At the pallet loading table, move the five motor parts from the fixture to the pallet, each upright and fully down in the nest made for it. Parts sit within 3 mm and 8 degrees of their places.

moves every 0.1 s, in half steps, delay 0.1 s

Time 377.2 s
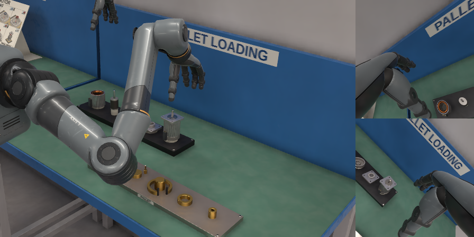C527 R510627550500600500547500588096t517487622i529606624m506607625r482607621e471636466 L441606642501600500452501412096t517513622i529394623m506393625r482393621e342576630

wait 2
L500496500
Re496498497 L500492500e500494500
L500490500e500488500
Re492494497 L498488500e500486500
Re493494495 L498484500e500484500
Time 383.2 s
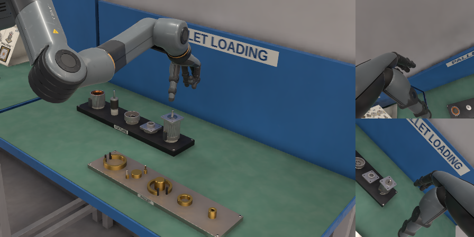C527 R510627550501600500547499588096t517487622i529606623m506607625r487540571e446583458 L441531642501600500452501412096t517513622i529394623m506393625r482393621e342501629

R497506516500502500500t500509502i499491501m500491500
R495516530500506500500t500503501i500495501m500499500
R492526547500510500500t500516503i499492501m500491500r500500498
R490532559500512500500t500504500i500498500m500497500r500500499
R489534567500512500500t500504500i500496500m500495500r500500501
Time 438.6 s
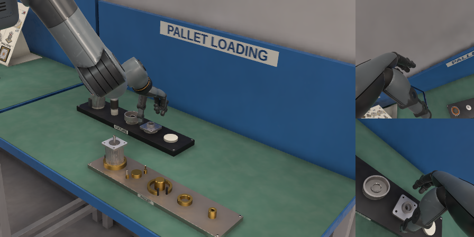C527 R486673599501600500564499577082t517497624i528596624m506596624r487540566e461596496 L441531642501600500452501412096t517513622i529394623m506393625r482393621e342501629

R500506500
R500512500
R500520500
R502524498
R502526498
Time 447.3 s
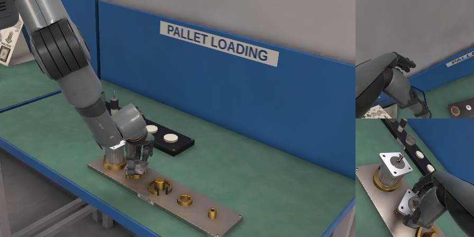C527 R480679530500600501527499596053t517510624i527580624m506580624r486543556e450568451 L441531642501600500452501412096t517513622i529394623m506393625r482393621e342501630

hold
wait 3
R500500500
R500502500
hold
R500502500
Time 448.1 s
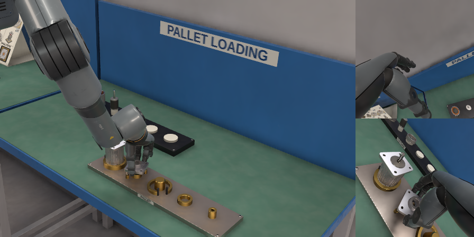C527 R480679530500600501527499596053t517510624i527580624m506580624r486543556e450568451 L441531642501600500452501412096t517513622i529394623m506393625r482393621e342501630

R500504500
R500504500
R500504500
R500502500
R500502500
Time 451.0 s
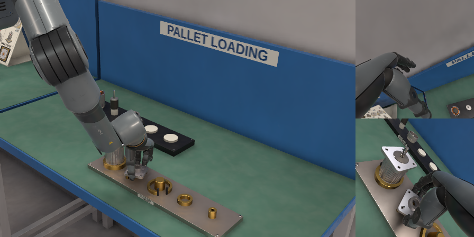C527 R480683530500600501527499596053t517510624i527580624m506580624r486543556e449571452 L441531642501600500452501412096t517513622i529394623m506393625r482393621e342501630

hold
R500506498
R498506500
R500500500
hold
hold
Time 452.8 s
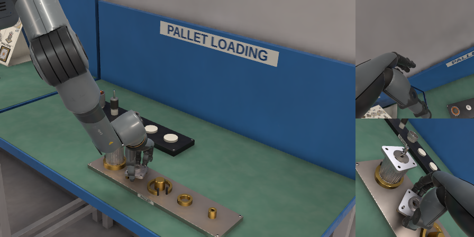C527 R480683530500600501527499596065t516505624i527586625m506586625r487542557e449572452 L441531642501600500452501412096t517513622i529394623m506393625r482393621e342501630

Rm500505500r500499505
Rr500499505
Rr500499505
hold
hold
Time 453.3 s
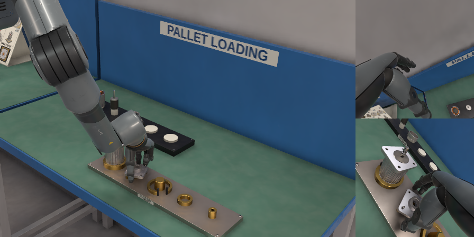C527 R480683530500600501527499596076t517500623i528593625m506593625r487540566e449572452 L441531642501600500452501412096t517513622i529394623m506393625r482393621e342501630

R500490500
R500480500
R502468500
R504458501
R507450507
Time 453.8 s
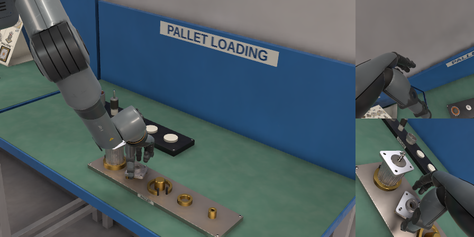C527 R480678530500600501527499596076t517500623i528593625m506593625r487540567e451566450 L441531642501600500452501412096t517513622i529394623m506393625r482393621e342501630

R509450518
R518464539500506500500
R524480554500510500500
R518492539500508500500
hold
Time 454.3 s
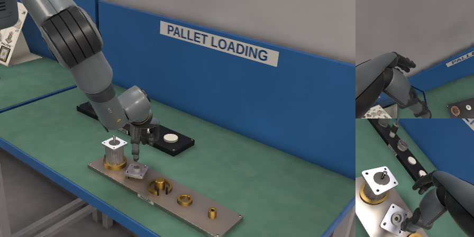C527 R484668537500600501531499595076t517500623i528593625m506593625r487540567e456562452 L441531642501600500452501412096t517513622i529394623m506393625r482393621e342501629

hold
hold
hold
hold
R502502502
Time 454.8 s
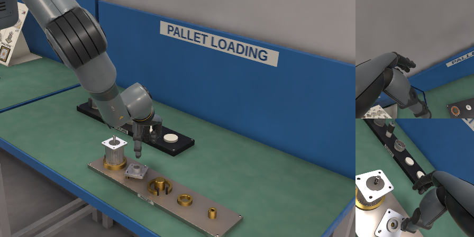C527 R485668539501600501532499595076t517500623i528593625m506593625r487540567e457563453 L441531642501600500452501412096t517513622i529394623m506393625r482393621e342501630

hold
hold
hold
hold
R513498531500506500500
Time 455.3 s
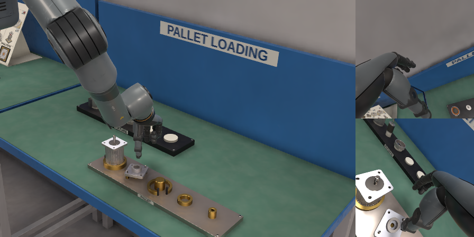C527 R485668539501600501532499595076t517500623i528593625m506593625r487540567e457563453 L441531642501600500452501412096t517513622i529394623m506393625r482393621e342501630

R528498563500514500500
R534496576500516500500
R532496578500516500500
R526494575500516500500
R517494570500516500500
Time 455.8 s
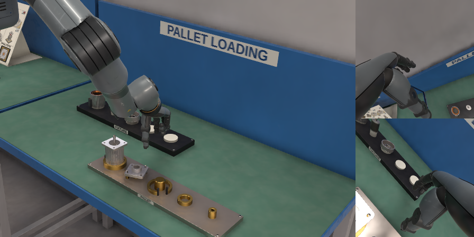C527 R492668556500600501544499590076t517500623i528593625m506593625r487540567e464572464 L441531643501600500452501412096t517513622i529394623m506393625r482393621e342501630

R497496568500516500500e503544541
R474498571500516500500e492552539
R466498571500516498500e483558542
R466498573500516498500e480558545
R463500575500516500500e479558553
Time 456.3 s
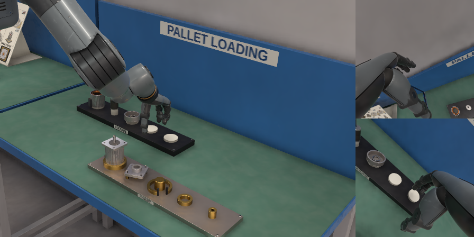C527 R489667573500600500556499583077t517500623i528593625m506593625r487540567e463582473 L441531642501600501452501412096t517513622i529394623m506393625r482393621e342501630

R463502575500516500500e477556557
R464502573500516500500e476550561
R466500571500516500500e475544565
R464498571500516500500e475540567
R462500573500516498500e475536569
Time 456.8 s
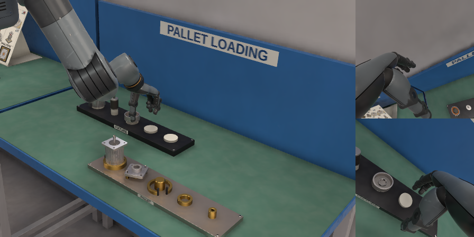C527 R479668593500600500568500574077t517500623i528593625m506593625r487540567e457597489 L441531642501600500452501412096t517513622i529394623m506393625r482393621e342501630

R464502569500512498500
R470504562500508500500
R478514547
R486522534
R493522519
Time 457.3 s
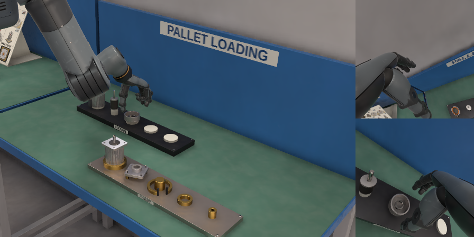C527 R470670611500600500575500567077t517500623i528593625m506593625r487540567e450604508 L441531643501600500452501412096t517513622i529394623m506393625r482393621e342501630

R494514511
R495508503
R498502502
R500500500
hold
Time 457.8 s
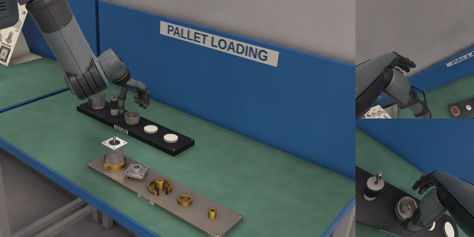C527 R469673613500600500575500567077t517500623i528593625m506593625r487540567e449605510 L441531642501600500452501412096t517513622i529394623m506393625r482393621e342501630

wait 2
R500508500
R498516500
R498522500
R500526500
R498524500
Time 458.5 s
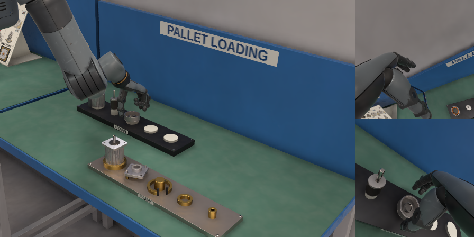C527 R469676613500600500575500567077t517500623i528593625m506593625r487540567e448605511 L441531642501600500452501412096t517513622i529394623m506393625r482393621e342501630

R498520500
R498512498
hold
hold
hold
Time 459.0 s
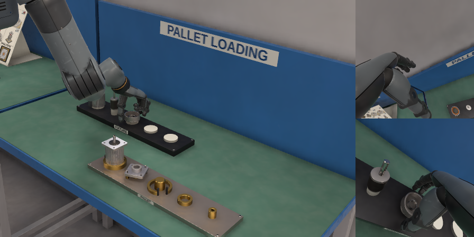C527 R468680613500600500575500567077t517500623i528593625m506593625r487540567e447606512 L441531642501600500452501412096t517513622i529394623m506393625r482393621e342501630

Rt500506500i500495500m500494500
Rt500512500i499490500m500489500
Rt500512500i499489500m500488500
R500500500t500512500i499489500m500488500
Rt500502500i500500499m500499500
Rt500505500i500499500m500498500r500500499
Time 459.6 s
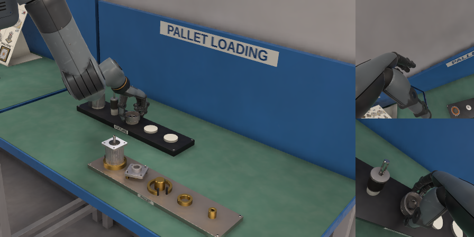C527 R469680613500600500575500567053t517512624i527581625m506580625r487540567e448606512 L441531642501600500452501412096t517513622i529394623m506393625r482393621e342501630

Rt500510499i500497500m500496499r500500497
Rt501513499i500494500m500494499
Rt501513498i499493499m500492498r500500497
Rt501513498m500491498r500500497
Rr500500497
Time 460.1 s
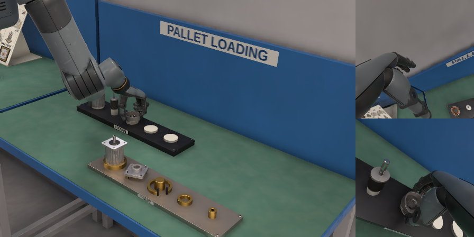C527 R468680613500600500575500567049t517514623i527580625m506580625r487540563e447606512 L441531642501600500452501412096t517513622i529394623m506393625r482393621e342501630

Rr500500497
Rr500500497
hold
Rt501514499r500501497
hold
